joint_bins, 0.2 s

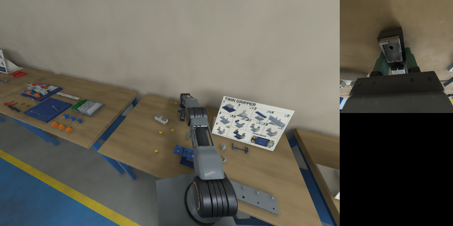R joints 8 74 44 0 61 13, 677 -82 29, 0 0 -100, -36 -93 0, 40. Torso joints 584. Base. Head -10 46. Camera 19 152 763, 68 -12 -72, -17 -98 0

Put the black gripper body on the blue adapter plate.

127 106 156 128 121 130 0 128 128 128 128 128 128
